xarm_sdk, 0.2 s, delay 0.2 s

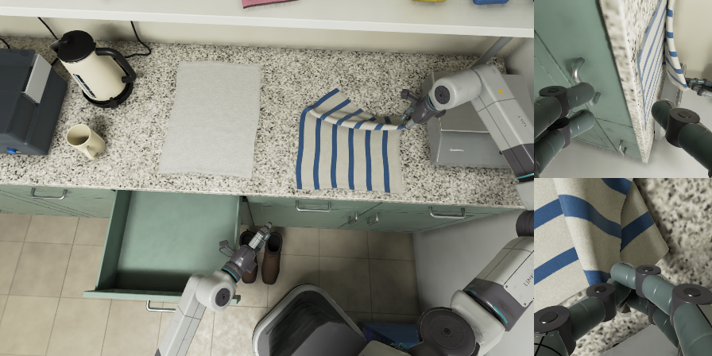R 448 -719 1027, 15 -13 -98, 31 -93 17, 0, tips 0 -3 146, 12 0 146, -12 9 148. L 499 -157 942, 16 -93 -34, 6 -34 94, 42, tips 0 30 145, 12 -29 147, -12 -29 147. Camera 414 -78 1854, 22 -21 -95, -67 -74 1
right.set_servo_cartesian([448.0, -718.8, 1027.1, 170.2, -5.7, 19.5])
right.set_gripper_position(0)
right.move_thumb(0.0, -2.8, 145.8)
right.move_index(11.5, -0.3, 146.0)
right.move_middle(-11.5, 8.9, 148.3)
left.set_servo_cartesian([499.1, -157.5, 941.9, 109.9, 0.1, 10.1])
left.set_gripper_position(283)
left.move_thumb(0.0, 30.1, 145.4)
left.move_index(11.5, -29.0, 146.7)
left.move_middle(-11.5, -29.1, 146.7)

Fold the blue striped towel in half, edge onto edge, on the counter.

right.set_servo_cartesian([393.8, -664.4, 1014.8, 178.3, -0.6, 46.7])
right.move_thumb(0.0, 21.2, 131.0)
right.move_index(11.5, -16.7, 136.6)
right.move_middle(-11.5, -13.6, 137.2)
left.set_servo_cartesian([499.2, -157.3, 941.7, 110.0, 0.1, 10.1])
left.set_gripper_position(286)
left.move_thumb(0.0, 30.3, 145.9)
left.move_index(11.5, -29.3, 146.8)
left.move_middle(-11.5, -29.3, 146.8)
